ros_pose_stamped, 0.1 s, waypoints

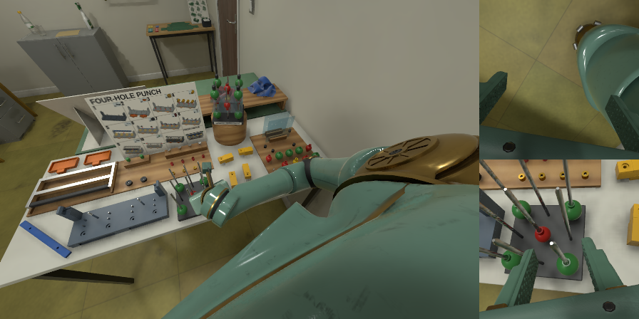R 390 -118 919, 67 -6 -74, -9 -100 0, 50. L 97 335 749, 0 0 -100, 0 -100 0, 110. Base. Head -38 51. Camera 109 -47 1418, 49 -39 -78, -62 -79 0
right_pose: {position: {x: 0.3896, y: -0.1184, z: 0.9192}, orientation: {x: 0.933, y: -0.042, z: 0.357, w: 0.015}}
right_gripper: {position: 0.0496}
left_pose: {position: {x: 0.0969, y: 0.3355, z: 0.7493}, orientation: {x: 1.000, y: 0.000, z: 0.000, w: 0.000}}
left_gripper: {position: 0.1100}
base: {forward: 0.0000, left: 0.0000, turn_left: 0.000}
head: {pan: -0.666, tilt: 0.892}

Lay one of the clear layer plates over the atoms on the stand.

right_pose: {position: {x: 0.3965, y: -0.1280, z: 0.9930}, orientation: {x: 0.933, y: -0.044, z: 0.357, w: 0.017}}
right_gripper: {position: 0.0435}
left_pose: {position: {x: 0.0969, y: 0.3356, z: 0.7496}, orientation: {x: 1.000, y: 0.000, z: 0.000, w: 0.000}}
head: {pan: -0.664, tilt: 0.892}
